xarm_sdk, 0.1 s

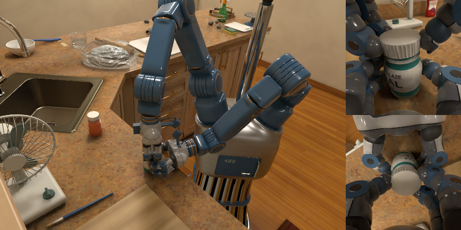R 367 -361 94, 0 1 -100, 97 24 0, 29, tips 0 -26 115, 16 28 117, -17 25 117. L 367 -353 43, 37 -92 -14, -93 -38 1, 41, tips 0 33 115, 15 -31 117, -16 -31 116. Camera 921 -297 641, -80 0 -60, -5 100 6
right.set_servo_cartesian([367.2, -361.0, 93.8, 179.9, -0.7, 103.6])
right.set_gripper_position(217)
right.move_thumb(0.0, -25.8, 114.9)
right.move_index(16.1, 27.5, 116.9)
right.move_middle(-16.6, 24.7, 116.6)
left.set_servo_cartesian([366.5, -352.8, 42.7, 177.8, -81.9, -65.6])
left.set_gripper_position(307)
left.move_thumb(0.0, 32.7, 115.3)
left.move_index(14.9, -31.1, 116.5)
left.move_middle(-15.9, -31.4, 116.2)

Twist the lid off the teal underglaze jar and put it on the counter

right.set_servo_cartesian([367.9, -361.4, 95.5, 179.8, -0.2, 128.6])
right.set_gripper_position(105)
right.move_thumb(0.0, -4.7, 102.7)
right.move_index(10.7, 8.4, 107.3)
right.move_middle(-7.5, 7.7, 107.6)
left.set_servo_cartesian([366.2, -353.0, 42.2, 177.9, -81.9, -65.8])
left.set_gripper_position(198)
left.move_thumb(0.0, 10.1, 103.8)
left.move_index(13.9, -12.6, 108.9)
left.move_middle(-15.0, -13.9, 109.0)
